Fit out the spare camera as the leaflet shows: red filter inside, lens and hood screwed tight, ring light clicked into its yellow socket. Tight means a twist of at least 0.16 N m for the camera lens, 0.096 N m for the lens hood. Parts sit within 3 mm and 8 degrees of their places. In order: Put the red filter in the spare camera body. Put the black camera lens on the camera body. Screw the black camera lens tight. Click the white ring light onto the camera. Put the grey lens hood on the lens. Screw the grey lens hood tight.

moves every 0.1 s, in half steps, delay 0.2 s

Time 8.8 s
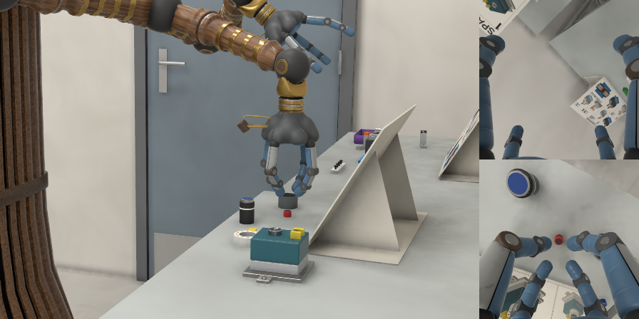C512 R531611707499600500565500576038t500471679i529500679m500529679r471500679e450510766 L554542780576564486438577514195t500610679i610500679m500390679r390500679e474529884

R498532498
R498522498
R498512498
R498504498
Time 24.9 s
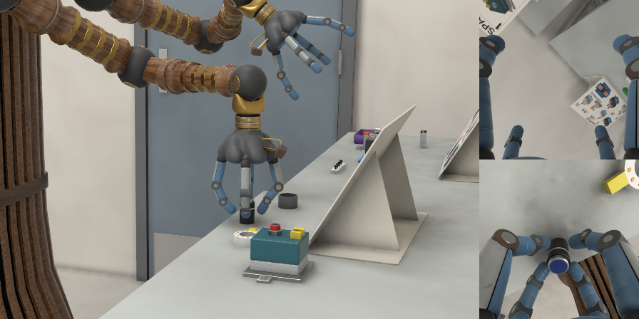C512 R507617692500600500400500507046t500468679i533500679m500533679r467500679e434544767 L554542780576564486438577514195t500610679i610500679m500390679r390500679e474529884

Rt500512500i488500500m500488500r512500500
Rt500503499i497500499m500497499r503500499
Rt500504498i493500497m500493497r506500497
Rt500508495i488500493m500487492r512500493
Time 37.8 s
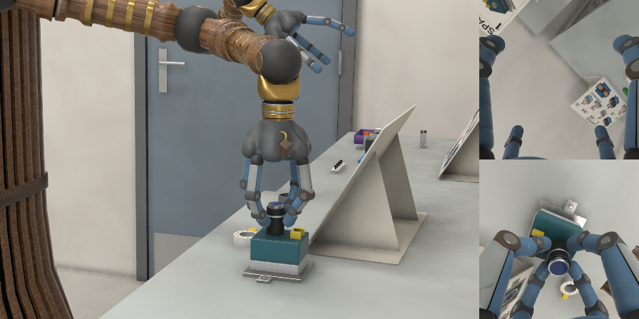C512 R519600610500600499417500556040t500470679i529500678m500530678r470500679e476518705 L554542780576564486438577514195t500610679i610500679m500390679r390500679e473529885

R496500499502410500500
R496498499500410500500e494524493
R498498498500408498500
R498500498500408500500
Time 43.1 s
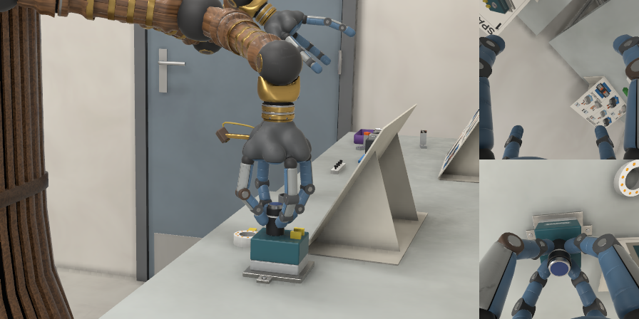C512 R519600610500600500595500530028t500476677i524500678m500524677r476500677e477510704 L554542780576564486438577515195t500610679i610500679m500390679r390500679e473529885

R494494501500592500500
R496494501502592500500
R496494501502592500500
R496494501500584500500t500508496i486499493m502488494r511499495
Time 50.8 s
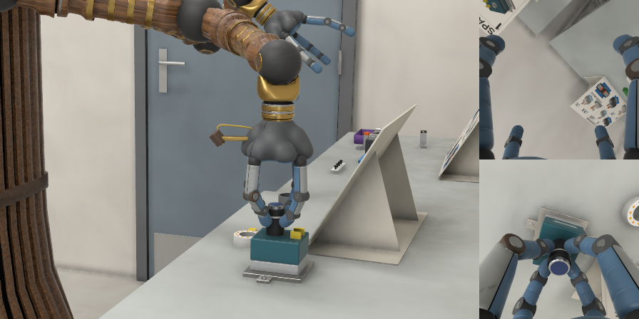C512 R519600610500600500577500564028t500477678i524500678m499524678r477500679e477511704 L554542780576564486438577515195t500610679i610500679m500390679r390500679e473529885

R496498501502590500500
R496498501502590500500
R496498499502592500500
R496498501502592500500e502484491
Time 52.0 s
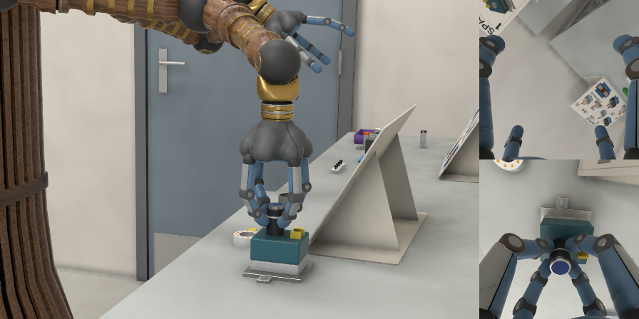C512 R519600610500600500553500415032t500475678i527500679m500527679r475500679e478506704 L554542780576564486438577514195t500610679i610500679m500390679r390500679e473529885

Rt500497500i503500499m499504500
Rm500502500
Rt500499500i501500500r497500500
R498498500500498500500t500499500
R498498500500472500500
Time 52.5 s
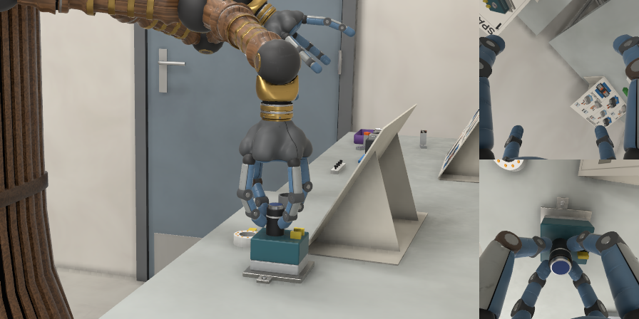C512 R519600610500600500553500415039t500471678i530500678m499530679r472500679e478506704 L554542780576564486438577514195t500610679i610500679m500390679r390500679e473529885

R498500498500434500500t500499500
R498500498500414500500
R498500498500410500500m500501500
R498498498500408500500
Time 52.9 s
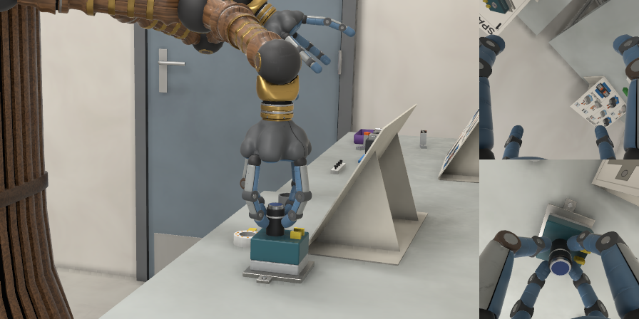C512 R519600610500600500578500438040t500470678i530500679m500530679r470500679e478506704 L554542780576564486438577514195t500610679i610500679m500390679r390500679e473529885

R498498498500408500500
R498500498500410500500e500514492
R496500499500410500500
R496500499500410500500
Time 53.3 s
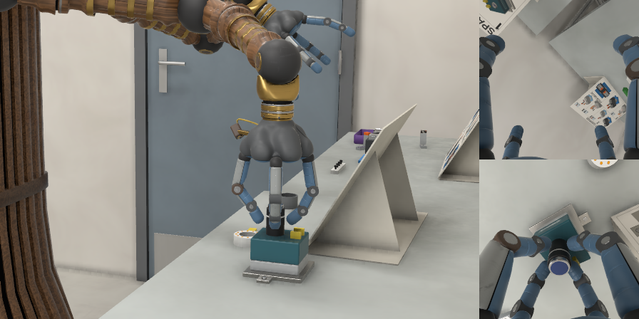C512 R519600610500600500600500504041t500470678i530500679m500530679r470500679e478506704 L554542780576564486438577514195t500610679i610500679m500390679r390500679e473529885

R498498498500410500500
R498498498500410500500
R498498498500410500500
R498500500500410500500e498516498
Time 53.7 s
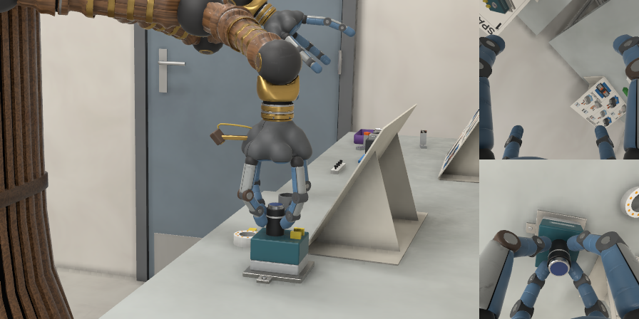C512 R519600610500600500573500568041t500470678i530500679m500530679r470500679e478508704 L554542780576564486438577514195t500610679i610500679m500390679r390500679e474529885

R498500500500410500500
R498498498500410500500
R495498497500410500500
R496500499500410500500
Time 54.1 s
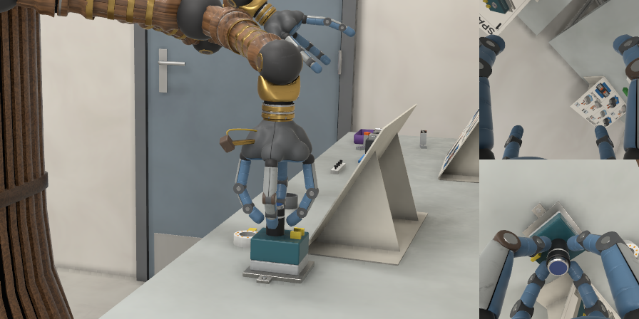C512 R519600610499600500511500599041t500470678i530500679m500530679r470500679e477510704 L554542780576564486438577514195t500610679i610500679m500390679r390500679e474529885

R496500499500410498500
R498498498500408498500e497522496
R498498498500410500500e489558498
R498500498500410500500e487564497
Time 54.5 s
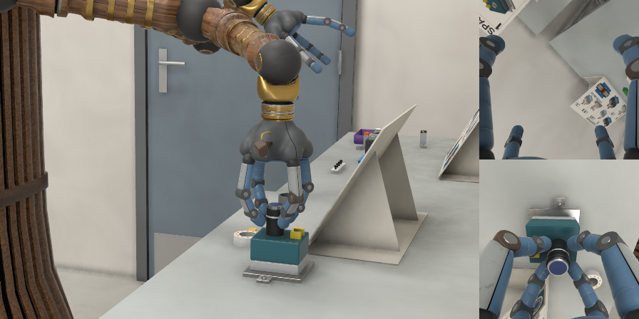C512 R519600610500600500444500583041t500470678i530500679m500530679r470500679e477511704 L554542780576564486438577514195t500610679i610500679m500390679r390500679e474529885

R496502499500410500500
R498500498500410500500
R498498498502408500500
R496498499502406500500e494522493
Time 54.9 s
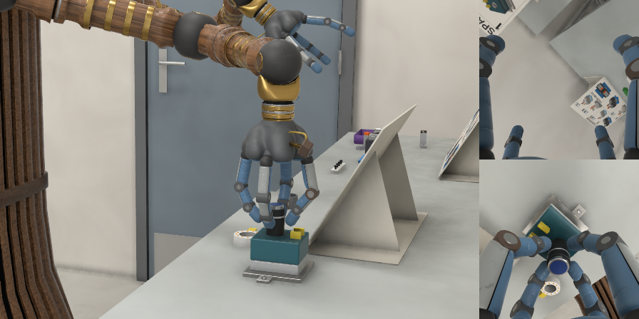C512 R519600610499600499404500526041t500470678i530500679m500530679r470500679e475521705 L554542780576564486438577515195t500610679i610500679m500390679r390500679e473529885

R496500499500406498500
R498500498500406500500
R498498498500406500500
R498500498502406500500
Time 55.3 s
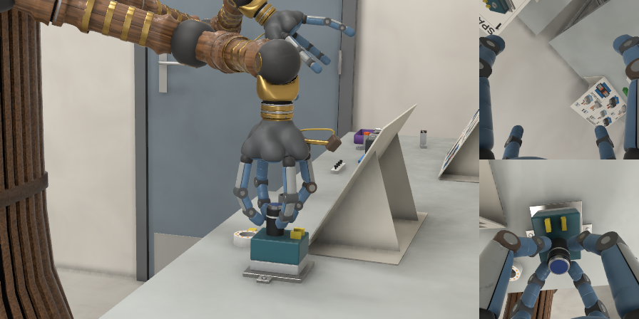C512 R519600610500600499411500455041t500470678i530500679m500530679r470500679e474526705 L554542780576564486438577514195t500610679i610500679m500390679r390500679e473529885

R498500498502406500500
R498500498500406500500
R496500499500408500500t500501500i498500500m500498500r503500499
R498498498500428500500t500507500i493500500m500493500r506500499e494522489
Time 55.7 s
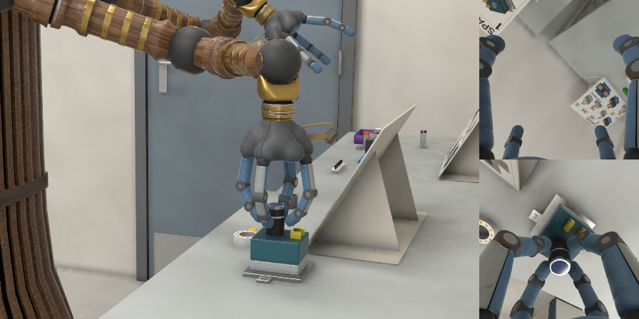C512 R519600610500600500464500407041t500470678i530500679m500530679r470500679e473529704 L554542780576564486438577515195t500610679i610500679m500390679r390500679e473529885

R498500498500454500500t500509500m500490500
R498500498502476500500t500504500i495500500m500495500r504500500
Rt500499500i501500500m501500500r504500501
Rt500505497i492499496m501492496r506500497
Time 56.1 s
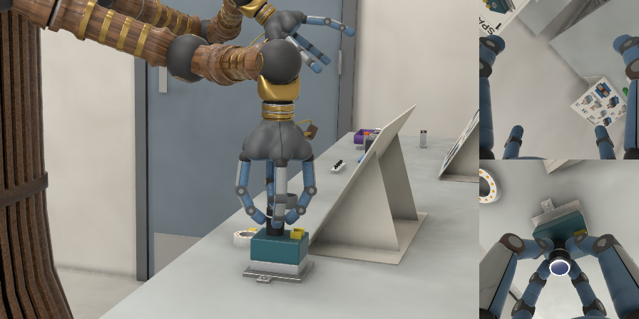C512 R519600610500600500512500401030t500476679i526500679m499526680r474500679e471534703 L554542780576564486438577514195t500610679i610500679m500390679r390500679e473529885

Rt500511495i484499492m501485492r513500493
Rt500515492i477499488m500478488r518500489
Rt500514493
R498498498500520500500i479500489
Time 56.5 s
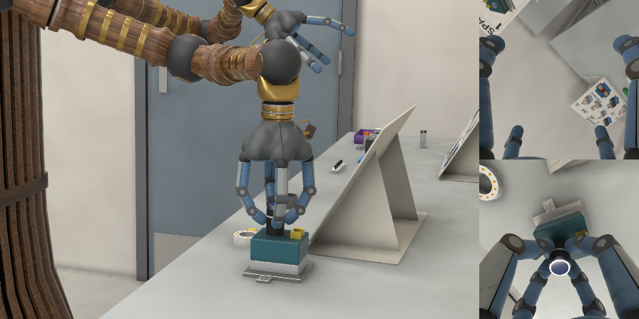C512 R519600610500600500513500401029t500476678i525500679m500525679r476500678e471534703 L554542780576564486438577515195t500610679i610500679m500390679r390500679e474529885

R496498499500558500500m501480489
R496498499500586500500
R498498498500594500500
R496498499500596500500
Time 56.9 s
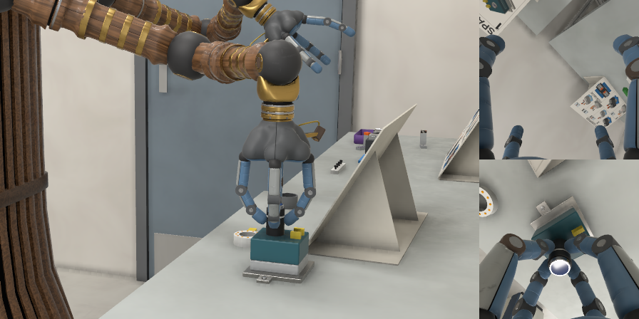C512 R519600610500600500483500401028t500477678i524500679m499524678r477500678e472532703 L554542780576564486438577514195t500610679i610500679m500390679r390500679e473529885

R496498499500596500500
R496498499500594500500
R496498499500594500500
R496498499500596500500e504488497
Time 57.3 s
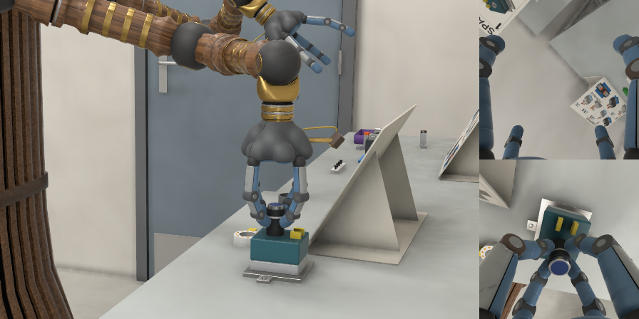C512 R519600610500600500421501439028t500477678i524500679m500524678r477500678e474527704 L554542780576564486438577514195t500610679i610500679m500390679r390500679e473529885

R496498499500596502500
R496498499500594502500
R496498499500592500500
R496498499500592500500e507474494
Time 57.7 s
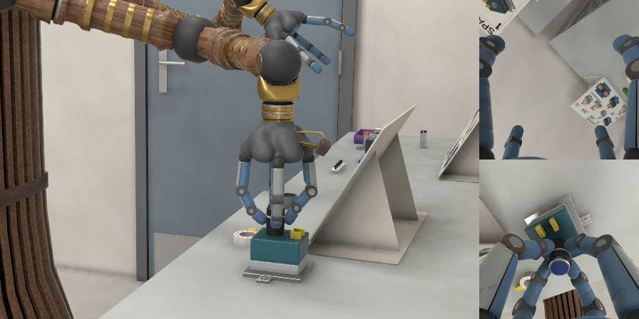C512 R519600610500600500400500508028t500477678i524500679m499524678r477500678e475523705 L554542780576564486438577514195t500610679i610500679m500390679r390500679e473529885

R496498499500592500500
R496498499500590500500
R494498499500590502500
R494498499502592502500
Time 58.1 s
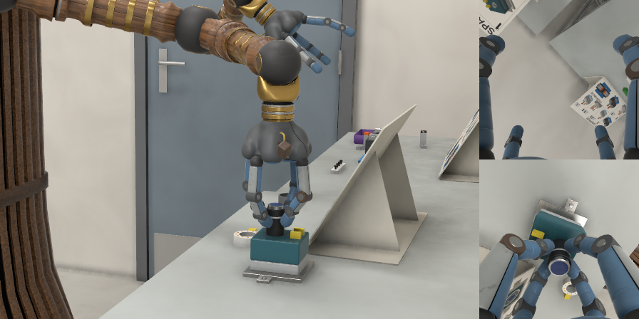C512 R519600610500600499430501572028t500477678i524500678m499524678r477500678e476518705 L554542780576564486438577514195t500610679i610500679m500390679r390500679e473529885

R494498499502592500500
R494498499500590500500i480500489m502481490r518500490
R496498501500590500500
R496498501500590500500
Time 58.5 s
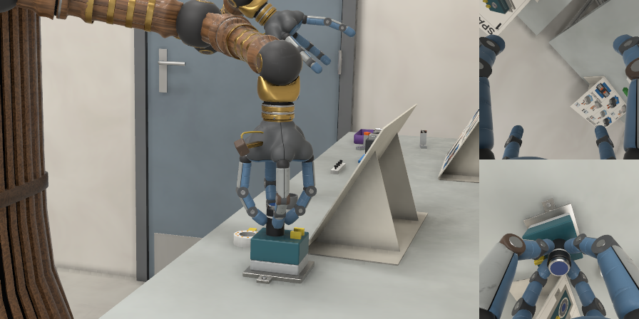C512 R519600610500600500494500600028t500477678i524500678m499524678r476500678e477514704 L554542780576564486438577515195t500610679i610500679m500390679r390500679e473529885

R496498499502590500500e500500492
R496498499502590500500
R496498499500590500500
R496498501500592500500
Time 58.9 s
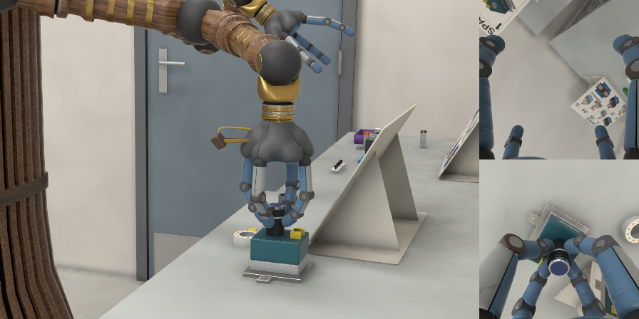C512 R519600610500600500560500580028t500477678i524501678m499524678r476500678e477512704 L554542780576564486438577515195t500610679i610500679m500390679r390500679e473529885

R496498501502592500500
R496498499502590500500i481499490m504480490r518500490
R496498499500590500500
R496498501500590500500
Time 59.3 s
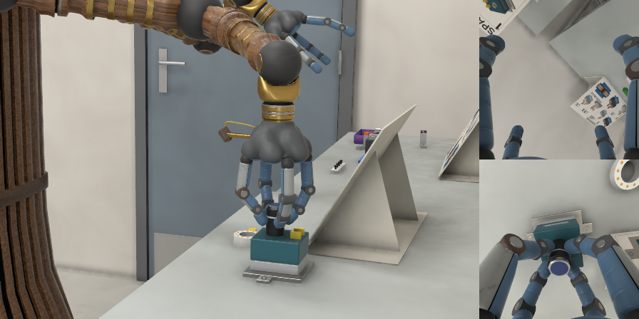C512 R519600610500600500598500521028t500477678i524501678m499524678r476500678e477510704 L554542780576564486438577515195t500610679i610500679m500390679r390500679e473529885

R496498501500590500500
R496498501500590500500
R496498501500590500500
R496498499500586500500t500510495i484499492m502483492r515500493
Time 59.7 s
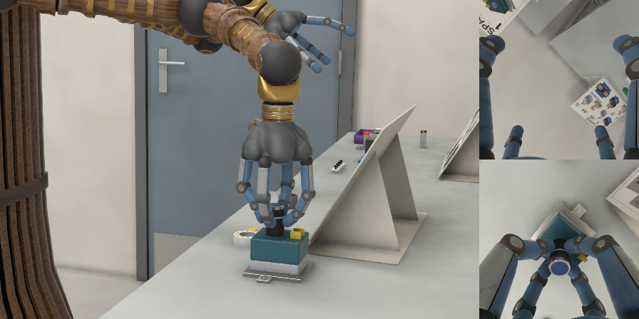C512 R519600610500600500588500453028t500477678i524501678m499525679r476501678e478508704 L554542780576564486438577514195t500610679i610500679m500390679r390500679e473529885

R496498499500556498500t500504498i494500497m501493497r506500497
R496498499500520498500t500499500i500501500m499500500r499500500
Rt500499500i501500500m500501500r498500500
Rt500498500i501500500m500502500r498500500
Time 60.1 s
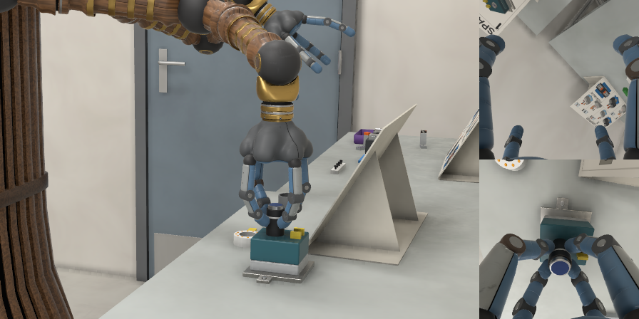C512 R519600610500600500553499415029t500477678i525500679m500525679r476501678e478507704 L554542780576564486438577514195t500610679i610500679m500390679r390500679e473529885

Rt500498499i501500499m500502499r498500499
Rt500496500i503500499m500503499r497500500
Rt500497500
hold
Rt500499500r499499500
